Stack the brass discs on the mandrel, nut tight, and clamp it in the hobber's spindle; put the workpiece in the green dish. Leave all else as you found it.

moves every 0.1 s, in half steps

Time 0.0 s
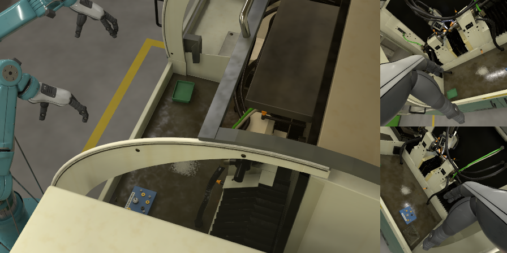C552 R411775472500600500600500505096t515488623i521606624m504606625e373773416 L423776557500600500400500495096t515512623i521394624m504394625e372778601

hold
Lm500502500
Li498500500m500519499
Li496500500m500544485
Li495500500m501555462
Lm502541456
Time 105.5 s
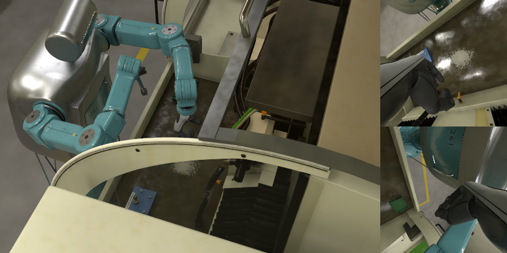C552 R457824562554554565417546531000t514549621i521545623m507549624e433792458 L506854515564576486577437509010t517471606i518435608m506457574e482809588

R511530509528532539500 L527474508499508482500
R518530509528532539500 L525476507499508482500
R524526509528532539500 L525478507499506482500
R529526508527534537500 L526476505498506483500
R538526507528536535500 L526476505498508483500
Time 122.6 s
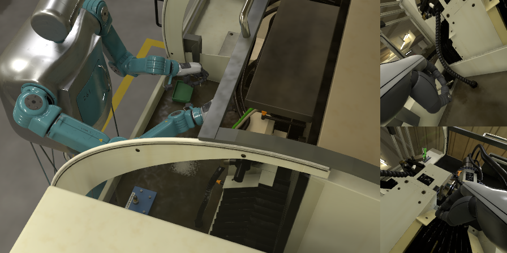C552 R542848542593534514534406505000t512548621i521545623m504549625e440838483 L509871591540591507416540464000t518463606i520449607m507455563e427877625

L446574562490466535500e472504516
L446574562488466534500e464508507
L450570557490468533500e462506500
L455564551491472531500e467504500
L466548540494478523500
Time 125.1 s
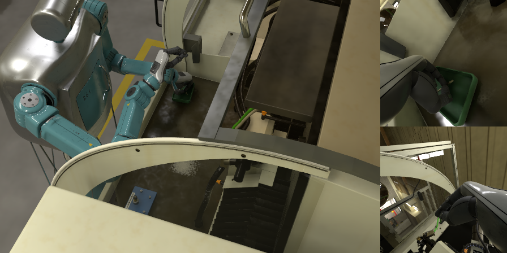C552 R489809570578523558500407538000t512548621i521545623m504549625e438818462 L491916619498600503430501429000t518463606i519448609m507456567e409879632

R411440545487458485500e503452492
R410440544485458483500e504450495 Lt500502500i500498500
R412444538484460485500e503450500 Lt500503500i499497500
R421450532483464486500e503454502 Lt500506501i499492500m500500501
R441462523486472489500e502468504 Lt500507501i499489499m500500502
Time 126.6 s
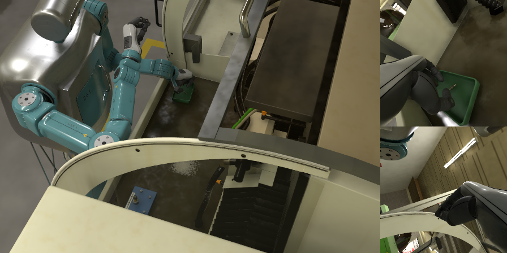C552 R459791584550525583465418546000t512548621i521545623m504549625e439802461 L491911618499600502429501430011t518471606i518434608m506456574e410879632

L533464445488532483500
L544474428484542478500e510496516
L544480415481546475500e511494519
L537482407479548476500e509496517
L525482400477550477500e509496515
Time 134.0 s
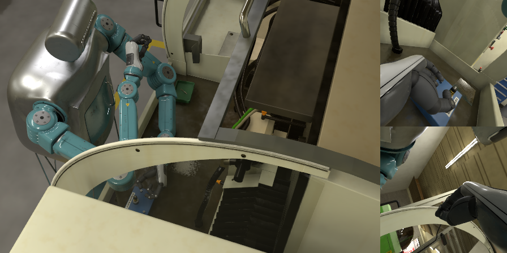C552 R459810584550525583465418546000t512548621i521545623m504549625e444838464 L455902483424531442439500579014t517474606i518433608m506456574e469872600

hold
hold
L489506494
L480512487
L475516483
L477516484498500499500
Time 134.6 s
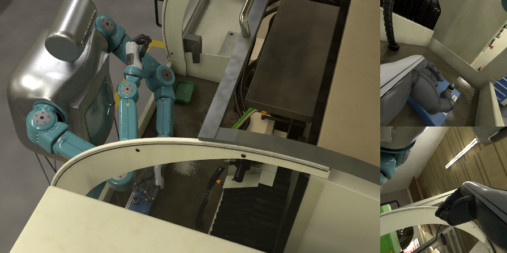C552 R459810584550525583465418546000t512548621i521545623m504549625e444838464 L451904481424531442439500580014t517474606i518433608m506456574e467874598

L480512487
L484510488
L491506493
hold
R499500502
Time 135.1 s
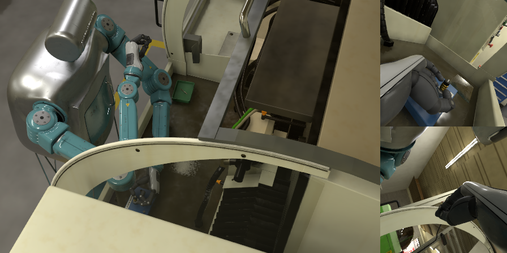C552 R459810584550525583465418546000t512548621i521545623m504549625e444838464 L448906479424531442439501579014t517474606i518433608m506456574e464876595

Lt500498500i500503500
Lt500496500i500505500
Lt500496500i500505500
Lt500497500i500505500
Lt501498500i501505500
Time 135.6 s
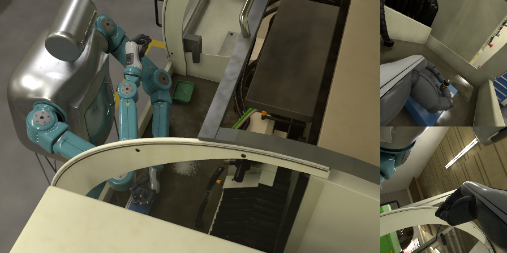C552 R459810584550525583465418546000t512548621i521545623m504549625e444838464 L448906479425531442439501579007t517470606i518438608m506456574e465876595

Lt501498500i501505500
Lt500497500i500506499
Lt500497500i500506499
Lt500497500i500506499
Lt500501500i500502499
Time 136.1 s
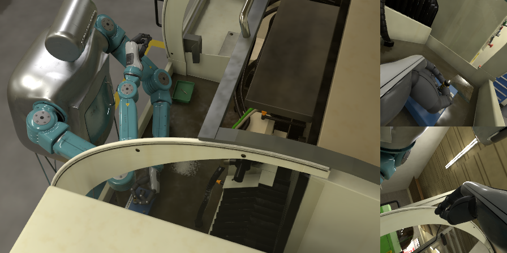C552 R459810584550525583465418546000t511551620i523550625m500556628e444838464 L448906479425531442439501579003t518467606i519440609m507457573e465876595

Lt500499499i500504497m500499500
Lt500497498i501506496m500500498
Lt500495498i501507496m500500497
Lm500500497
Li501507497m500500497
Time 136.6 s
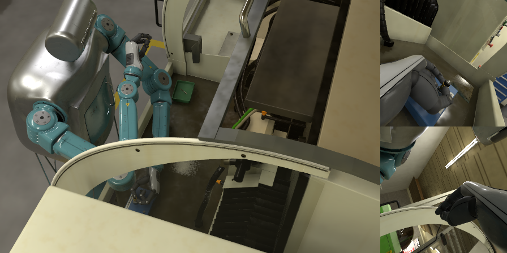C552 R459810584550525583465418546000t509550620i522550625m502558629e444838464 L448906479425531442439501579003t518467606i519441608m507457571e465876595

Lt501495498m500500497
Lm500500497
Lm500500497
Lt501495498m500500497
Lm500500497
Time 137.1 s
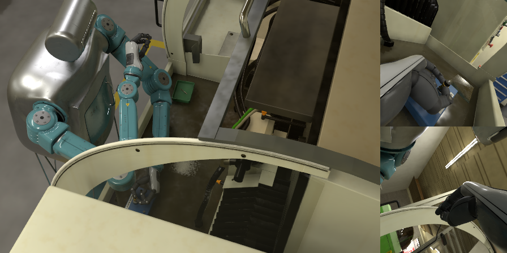C552 R459810584550525583465418546000t508549620i521550625m503558629e444838464 L448906479424531442439501579002t518466606i519441609m507457566e465876595

L498492499
L500484500m500499498
L500480500
L500478500
L504474498t501494497m500499499
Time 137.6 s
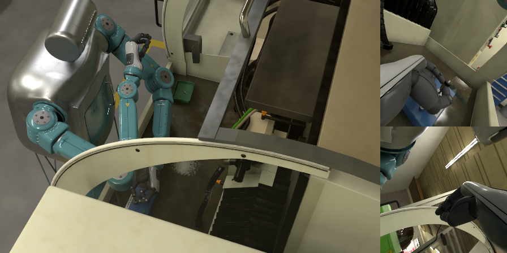C552 R459810584550525583465418546000t508548621i521549625m503558629e444838464 L448902479425531442439501579003t518466606i519442609m507456563e467873596

L510472497t500494497e525470497
L514474495
L511478496
L507486498
L503494500
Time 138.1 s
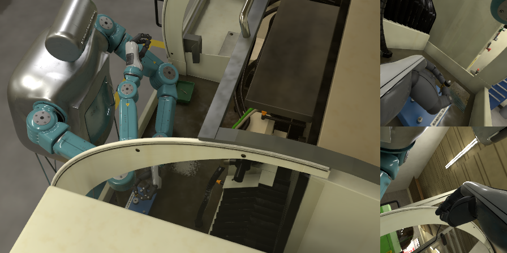C552 R459810584550525583465418546000t508547621i521549625m503558629e444838464 L450896478425531442439501579003t518466606i519442609m507455562e472867595

hold
hold
R501500498498500499500t508503500i499495498m502489494 L505496504501502496500t501493497i501508496
Rt508508498i499492497m502488494 L512492507500506490500t501491496i501509495
R504502498497500498500t508509497i499491496m501487493 L524486514499514482500
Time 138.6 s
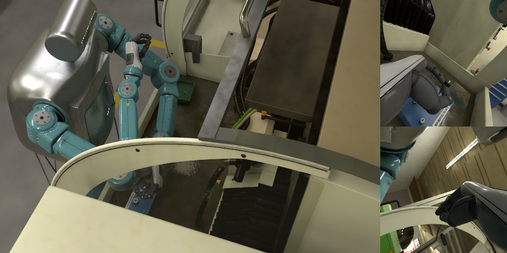C552 R459810584550526583465419547000t508546621i521549625m504557629e444838463 L452895478425534444441503581003t518466606i518442608m507455562e473865595

R507504498494502498500t508510497 L535480520501520473500
R509510495491504498500 L549472528501526463500
R511516493488506499500 L557466537502530456500i502509495
R515524491489508501500 L562464544503532454500
R519532489486510505500 L564460548503534454500
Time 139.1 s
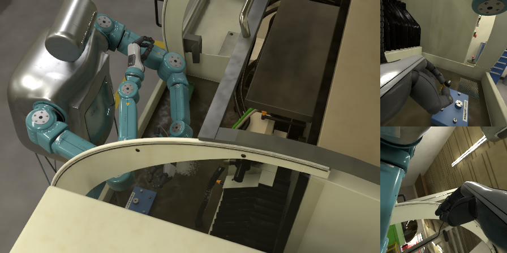C552 R462814582554531578466423554000t508546622i522547624m502557629e444832461 L465889488429560462466518592003t518466606i519442608m507455562e480855598

R521538486487514507500m502488494 L566456549504534452500e527434511
R524544483488516509500 L563452549504532452500e525428510
R528552481490518510500 L562450551504532452500
R530556478491522511500 L560450550504532452500
R530558475492524514500 L559450548504532452500
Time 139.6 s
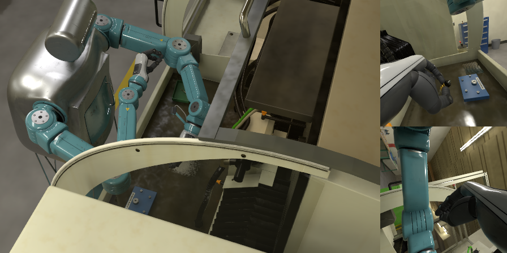C552 R469827577562544565482427566000t508546622i522547624m502557629e441832458 L483877502455587483504521598003t518466606i519442608m507455562e486838601

R529556472492524514500 L557448547504532452500
R532556469495526513500 L554448545507532452500
R534556466497526513500 L552450541507532452500
R537554466499526512500 L550452537507532452500e502440501
R539548467501528511500 L550454534507532452500e499442502
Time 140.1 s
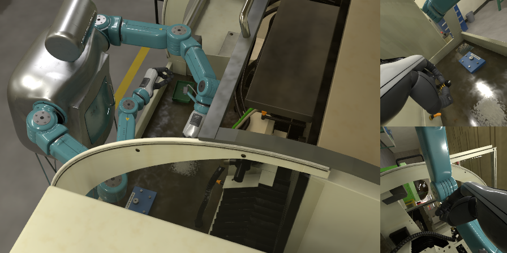C552 R479843568569554548507429570000t508546622i522547624m503557629e438841455 L499864514494600495539507592003t518466606i519442608m507455562e488823603

R539542467505528509500 L552456531507530452500e497448500
R540538468507528508500e486540502 L552458528510530452500t501490495
R542534469508528506500 L553460524513530451500
R543528475509526505500 L552462521513528451500i501509496
R544522476512524501500 L554464519513528451500
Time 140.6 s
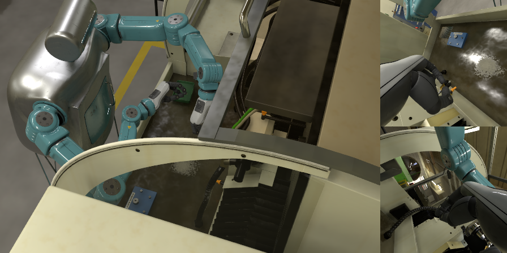C552 R489852560575557534527427562000t508546622i522547624m503557629e435852456 L513854521534594500559479578003t518466606i519442608m507455562e486810603

R549516477513524500500 L555462518514528453500
R550510478517522498500 L556462516517526452500
R552504480518520496500e496534522 L556462513518524451500i502510495
R553500481517520495500 L555460510521524450500
R555494482517520495500 L554458509523524452500
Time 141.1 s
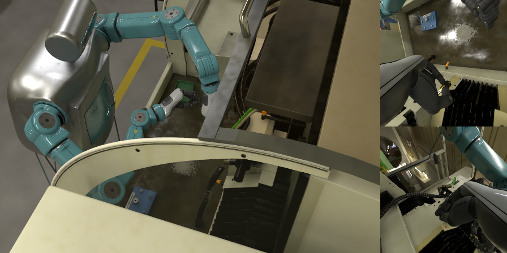C552 R504855553582551525538418543000t508546622i521546624m503557629e432862462 L531842526574567499557438554003t518466606i518442609m507455562e484802601

R554490479518518494500 L553456511524524453500e488468493
R554486479517518491500 L551454507524522453500e486466492
R557484479517518491500 L549452505526522454500
R559482477519516492500 L548450504527522455500
R560482476519516492500e509512530 L545450505530520455500
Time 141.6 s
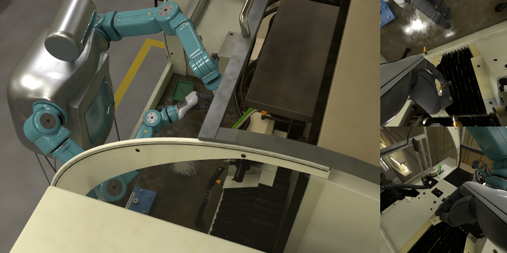C552 R520851547589542519538410522000t508546622i521546624m503557629e432869470 L546828528595531492532409525003t518466606i518442609m507455562e481795599

R557480473517514491500 L539448502529518457500
R547482476513512493500 L530452498525516461500
R539488482509510495500 L522460497522512469500
R550490488507508498500 L516474500516508480500
R567490492507506498500e528482532 L510484500510504487500
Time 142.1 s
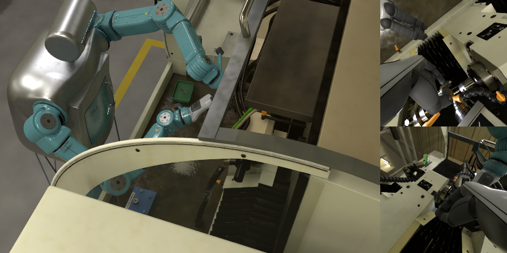C552 R534846542592535514534406507000t508546622i521546624m503557629e436869477 L554815527598503483503400501003t518466606i518442609m507455562e479792597

R577488499 L504494501503502492500
R576490506
R574490510
R567492512e534456544
R550496517e531452535
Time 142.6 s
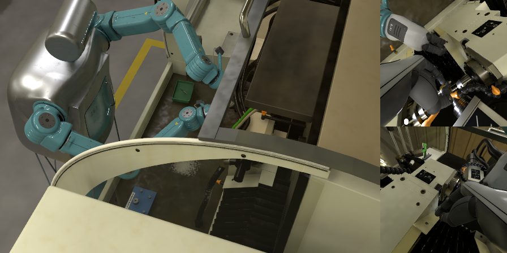C552 R554844543593534514534406505000t508546622i521546624m503557629e445861489 L554814528598500482500400500003t518466606i518442609m507455562e478791597

R534496522e525458530
R520498526e517470526
R511498524e513480523
R509500525e508484522
R510500533e509482527
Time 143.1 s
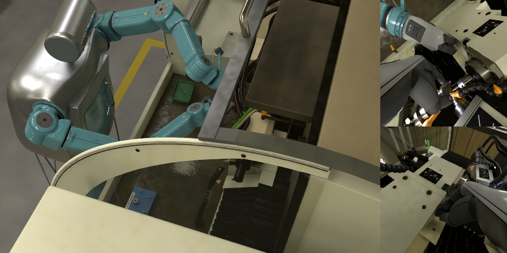C552 R559843547593534513534406505000t507545622i521545623m503557629e449853495 L554814527598500482500400500003t518466606i518442609m507455562e478791597

R511502541e509480530
R511502547e508480535
R510504551e508480539
R511504554e506480541
R509506550 L507502508
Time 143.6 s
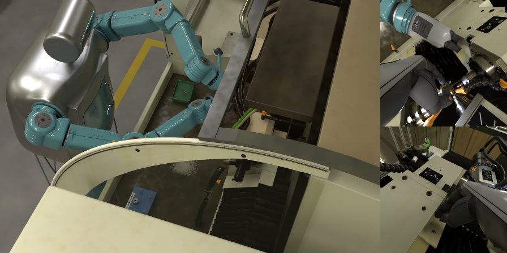C552 R561843549593534511533406505000t506544622i520541621m503556628e451849499 L553814526598500482500400500003t518466606i518442609m507455562e478791597

hold
hold
hold
hold
hold
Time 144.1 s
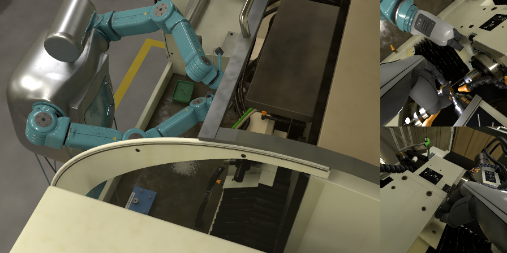C552 R562843552593534512533406505000t506544622i520540621m503556628e451848501 L554814527598500482500400500003t518466606i518442609m507455562e478791597

L504502508
L505502509
hold
hold
hold
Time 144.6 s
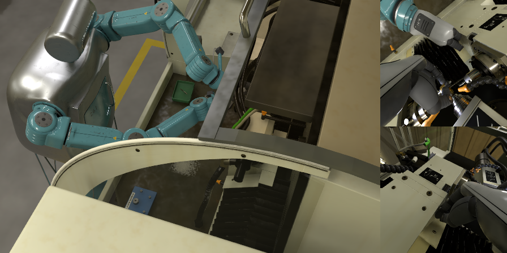C552 R562843552593534512533406505000t506544622i520540621m503557628e451848502 L554814527598500482500400500003t518466606i518442609m507455562e479791597

L508500506502506501500
L513500505503514500500
L520500503503522500500
L523502503503526500500
L523500503503524500500
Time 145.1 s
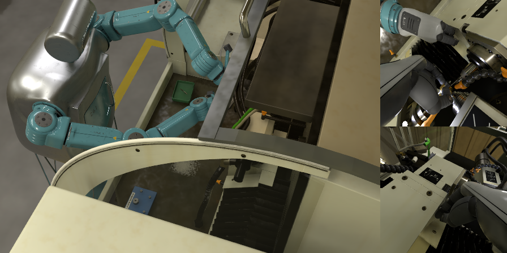C552 R562843552593534512533406505000t506544622i520540621m503557628e451848502 L558814526594501466500400497003t518466606i518442609m507455562e480793601

L522500502503520500500
L520502500500512500500
L517500501
L510500500
Lt501489494
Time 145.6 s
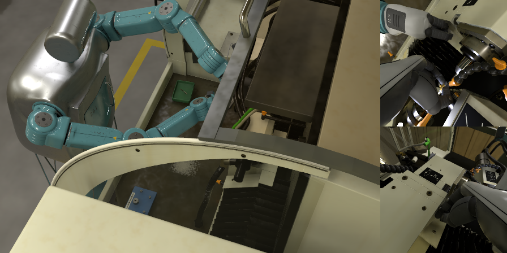C552 R562843552593534512533406505000t506545622i520540621m503557628e451848502 L562814525591501459499400496003t518466606i518442609m507455562e482795602

L503502505500500500500
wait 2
L500500503
L498500499500502500500
L498500496
L500502497
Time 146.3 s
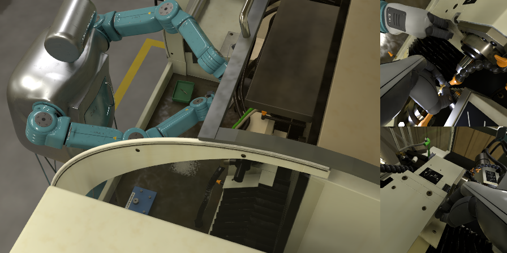C552 R562843552593534512533406505000t506545622i520540621m503557628e451848502 L561814524591501458499400496003t518466606i518442609m507455562e481795601

L501502498
hold
hold
hold
L502500501
L500502497e495494493
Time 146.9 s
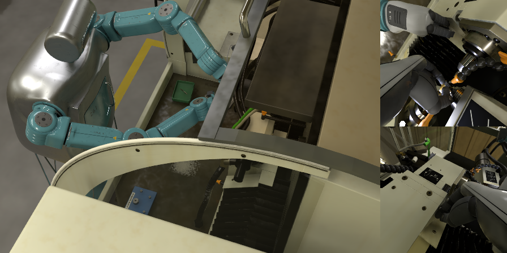C552 R562843552593534512533406505000t506545622i520540621m503557628e451848502 L561814523591501458499400496003t518466606i518442609m507455562e481796600

Rm502488494 L498502496
L500500497
L501500498
hold
hold
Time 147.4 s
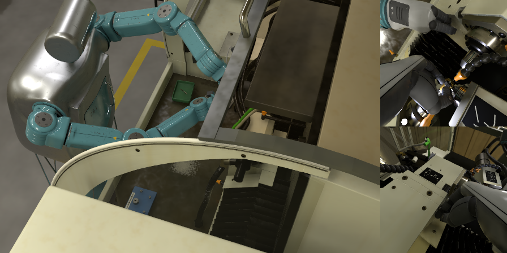C552 R562843552593534512533406505000t506545622i520540621m504557629e451848502 L561814521591501458499400496003t518466606i518442609m507455562e481795599

hold
hold
L500500503
hold
hold
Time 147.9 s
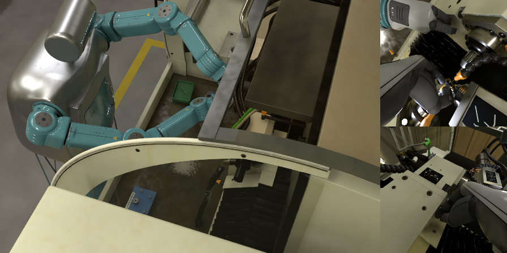C552 R562843552593534512533406505000t506545622i520540621m504557629e451848502 L561814521591501458499400496003t518466606i518442609m507455562e481795598

hold
R496506518
R494506511e500496490
R492504501e500494480
R491502495e500496477
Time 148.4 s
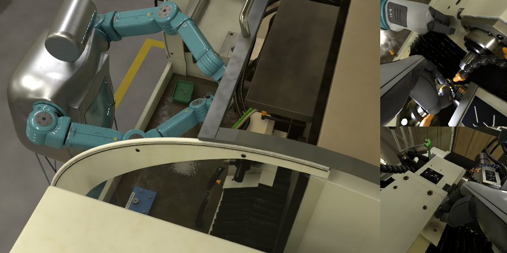C552 R561843552593534513534406505000t506545622i520540621m504557629e451848499 L561814522591501458499400496003t518466606i518442609m507455562e480795599

R491500493e500498477
R493500489e500496477
R494500488e500494477
R494500485e500494477
R494500482e500494477
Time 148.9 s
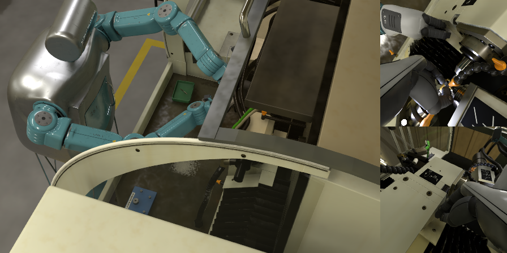C552 R559843548593534514534406505000t506545622i520541622m504557629e451847493 L561814522591501458499400496003t518466606i518442609m507455562e480795598

R492502484e499494476
R485500483e497498472
R482500484e495502468
R487500490
hold
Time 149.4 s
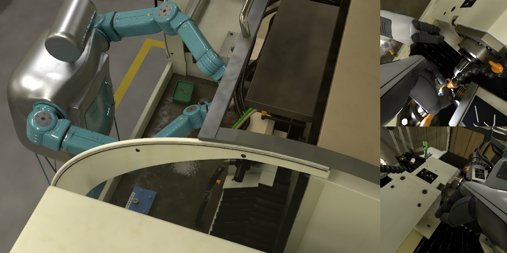C552 R556843544593534514534406505000t506545622i520542622m504558629e451846486 L561814521591501458499400496003t517466606i518442609m507455562e480795598

R500500500
hold
R498502499 Lt501492496i501507497
R487504497 Lt500497499i500503499
R471508492 Lt500501500i500499500
R454514484 L500500503500498500500t500502500
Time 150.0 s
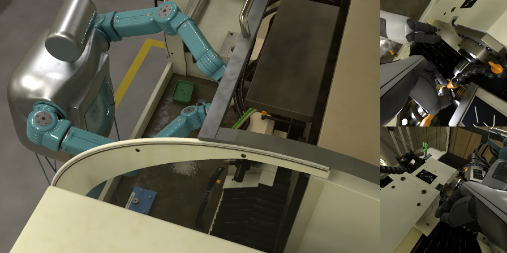C552 R553844544593534514534406505000t506545622i521542622m504558629e449848483 L560814522591501458499400496003t517467607i518442610m507455562e480795598

R444518481t510510497i499499500 L498500503t500502500i500498499
R438518479t508501500i500507502m500496496e474518449 L488500506t500503500i500497500
R435520479t506483503i501517504m500507498e471516449 L475500509i499496500m500501502
R429520480t504472504i501528503m500514499e468518450 L467500512t500507500i499492499m500501505
R423522478t504471504i501531504m500516499e465520450 L460504512499498502500t500507500i499492499m500502507
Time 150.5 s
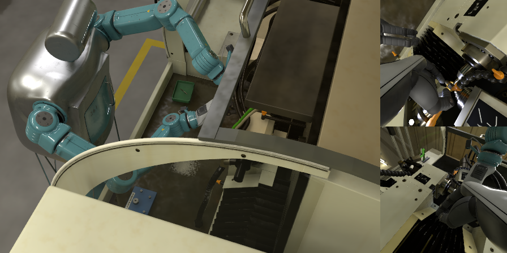C552 R535849538593534514534406505006t512538623i521555625m504562626e442853469 L556815524591501459499400496010t517471607i517436609m507456565e480793603

R422520477t503482501i500519500m500512499e463520450 L446504511499494504500t500504500m499501507
R424520476i500507500e463518456 L430506511501492506500t500501500m499500506
R441514482 L423504514502488504500
R460510489 L421502517500486503500m500500503
R479506494 L422502515497484500500
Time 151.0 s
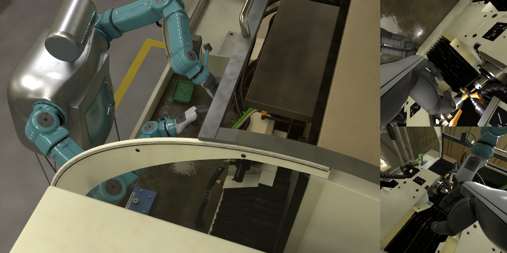C552 R519853533593534514534406505039t515520624i521574626m504574625e434857459 L540816527594503466502400496017t517476607i517430608m506457573e478786608

L427500512497482498500m500500501
L442502506497486498500
L461504505497490498500e487484490
L480504502
hold
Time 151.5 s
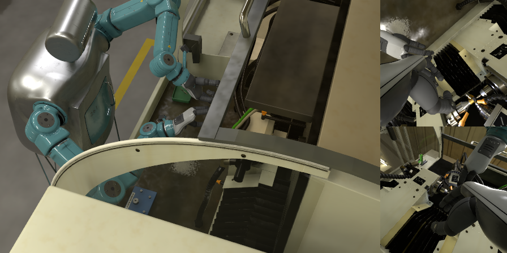C552 R517854532593534514534406505039t515520624i521574626m504574625e433858458 L525816530597500477500400499017t517476607i517430608m506457574e475782607

hold
hold
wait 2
L498500496
hold
hold
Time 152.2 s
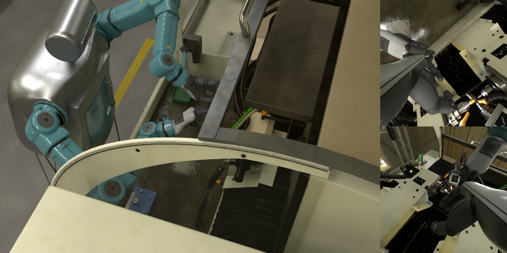C552 R517854532593534514534406505039t515520624i521574626m504574625e433857458 L524816529597500477500400499017t517476607i517430608m506457574e475782606

hold
hold
hold
hold
hold
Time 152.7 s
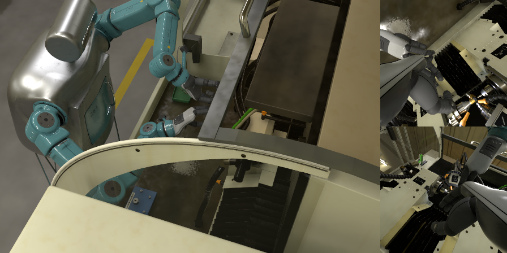C552 R517854532593534514534406505039t515520624i521574626m504574625e433857458 L524816529597500477500400499017t517476607i517430608m506457574e475782606

hold
hold
hold
hold
hold
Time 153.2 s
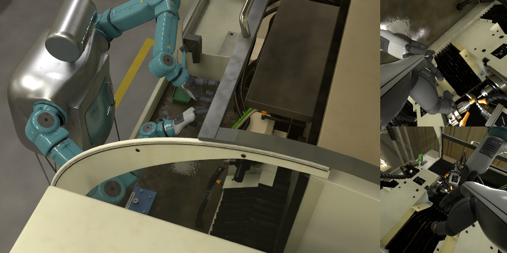C552 R517854532593534514534406505039t515520624i521574626m504574625e433857458 L524816530597500477500400499017t517476607i517430608m506457574e475782606

done
